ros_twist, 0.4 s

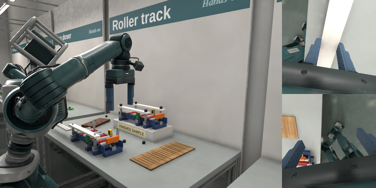R 358 -360 341, 0 0 -100, -73 -68 0, 110. L 81 478 72, 0 0 -100, 91 42 0, 33. Base. Camera 206 -1051 468, 31 94 -13, 95 -31 1

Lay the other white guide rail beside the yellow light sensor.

right_twist: {linear: {x: 0.000, y: 0.000, z: 0.000}, angular: {x: 0.00, y: 0.00, z: 0.00}}
right_gripper: {position: 0.110}
left_twist: {linear: {x: 0.022, y: -0.007, z: 0.045}, angular: {x: -0.01, y: 0.00, z: 0.00}}
left_gripper: {position: 0.000}
cmd_vel: {linear: {x: 0.000, y: 0.000}, angular: {z: 0.000}}
